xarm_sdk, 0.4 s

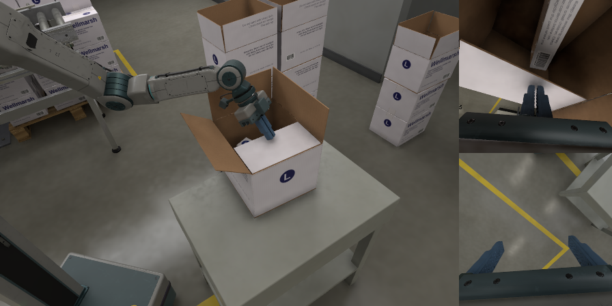R 724 -239 356, 0 0 -100, 0 100 0, 110. L 684 454 232, 52 -17 -84, 32 95 0, 3. Camera 797 -204 821, -25 67 -70, 96 25 -11
right.set_servo_cartesian([724.3, -239.3, 355.9, -179.9, -0.1, -180.0])
right.set_gripper_position(850)
left.set_servo_cartesian([684.1, 453.7, 231.8, 179.7, 33.1, 161.2])
left.set_gripper_position(25)

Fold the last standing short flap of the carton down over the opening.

right.set_servo_cartesian([724.2, -239.3, 355.9, -179.9, -0.1, -180.0])
left.set_servo_cartesian([648.3, 488.2, 298.6, 180.0, 31.7, 166.3])
left.set_gripper_position(51)
